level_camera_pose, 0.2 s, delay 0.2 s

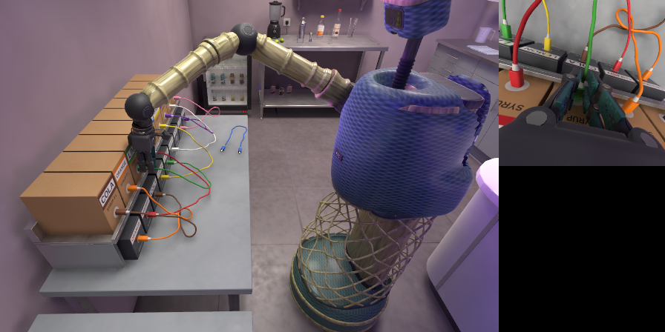R -364 594 767, -11 99 -1, 2 0 -100, 15. Base. Camera 1637, 0 61 79, 100 -1 0
R409648442489599499502500400015 B500500500

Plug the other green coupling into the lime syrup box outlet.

R409649442489599500502500400028
